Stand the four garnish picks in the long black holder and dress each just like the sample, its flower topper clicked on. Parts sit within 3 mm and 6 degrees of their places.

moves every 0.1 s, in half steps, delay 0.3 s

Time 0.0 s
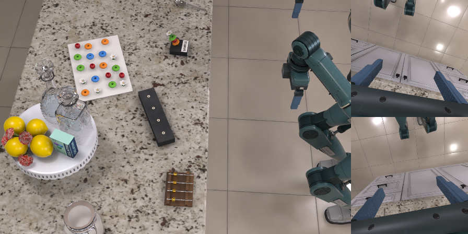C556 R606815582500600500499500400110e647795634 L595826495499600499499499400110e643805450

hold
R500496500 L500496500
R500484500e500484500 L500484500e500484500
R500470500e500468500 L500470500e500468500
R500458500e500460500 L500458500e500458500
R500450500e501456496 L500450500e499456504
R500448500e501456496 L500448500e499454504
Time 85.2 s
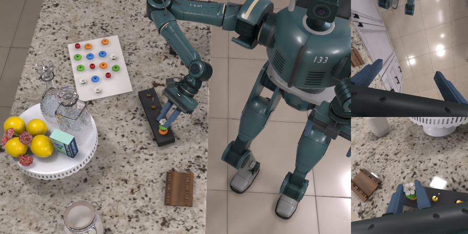C556 R492857489443566452436500577024e490816582 L605796430500600499583499445110e669775445

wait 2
R500500500
R500492500
R501486498
R501484498
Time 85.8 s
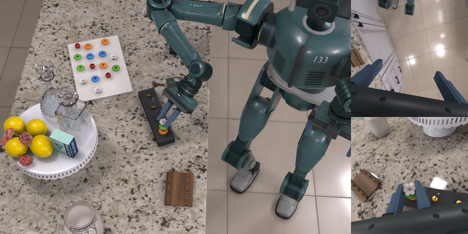C556 R492857489442566452436500577024e490816582 L605796430500600499583499445110e669775445

hold
hold
hold
R500504500
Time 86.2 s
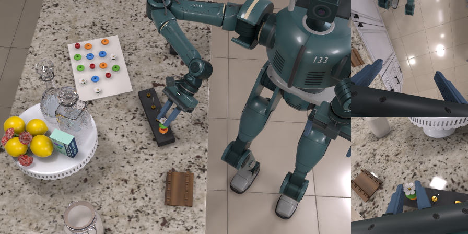C556 R492854489443567452436500577024e490815582 L605796430500600499583499445110e669775445

R500510500
R500512500
R500510500500500500515
R500506500500500500508
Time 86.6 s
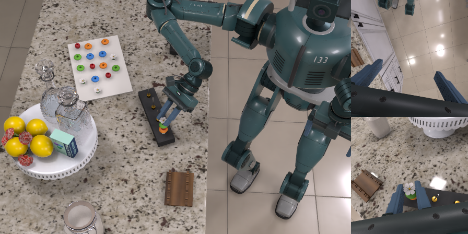C556 R492854489443567452436500577024e490815582 L605796430500600499583499445110e669775445

hold
hold
hold
hold
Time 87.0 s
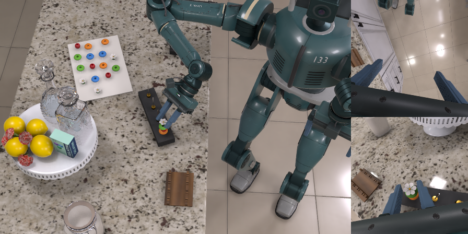C556 R492857489443567452436500577032e490816581 L605796430500600499583499445110e669775445

R508482509
R514466524500502500500
R490468551503510497500
R458482574505516494509
R440494585506520492500
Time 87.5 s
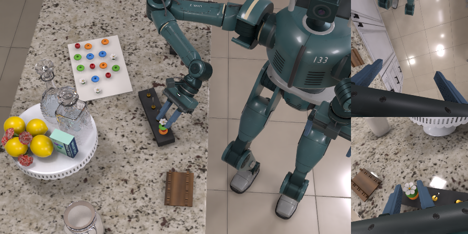C556 R492855489443567452436500577032e490816582 L605796430500600499583499445110e669775445

R436502587506520492500
R432504584505520491500
R432504581505522491500
R433504580505522491500
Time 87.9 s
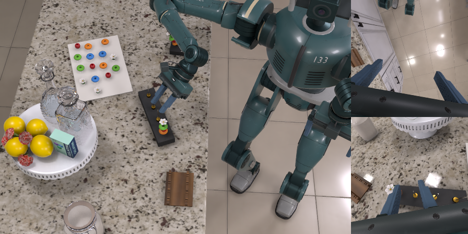C556 R486851504441570460444500583041e494817595 L605796430500600499583499445110e669775445

R435504578505520491500
R435504578503520493500
R433506580503520493500e527518537 Le502500501
R435510581505520491500e525520530
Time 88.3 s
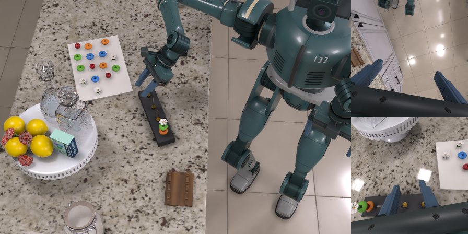C556 R472851522441575472458501591041e501821611 L605796430500600499583499445110e669775445

R435516581505520491500
R436524580502520491500
R436532577502520491500
R439540576502520491500
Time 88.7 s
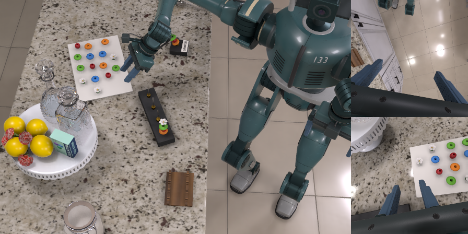C556 R457853539443580483471500596041e507824619 L605796430500600499583499445110e669775445

R446546574502518494500
R453542568502516494500e513508513
R463534555501512496500e506510505
R474524538500510497500
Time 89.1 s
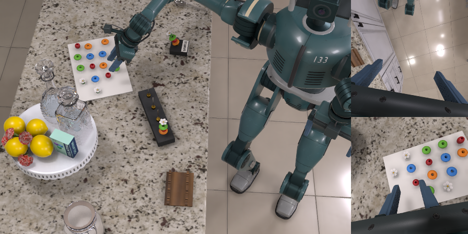C556 R444860556447584492486501599041e511825624 L605796430500600499583499445110e669774445

R484516523500506497500
R494508511
R497502503
hold
